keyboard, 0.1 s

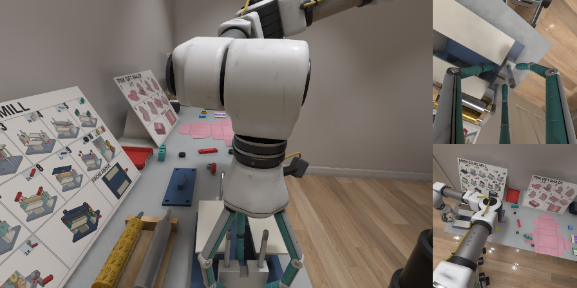R 56 314 234, 1 100 0, 3 0 -100, 60, tips 0 -37 199, 31 18 200, -31 18 199. Base. Camera 364, 2 38 92, 100 -5 0

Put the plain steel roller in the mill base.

> r8
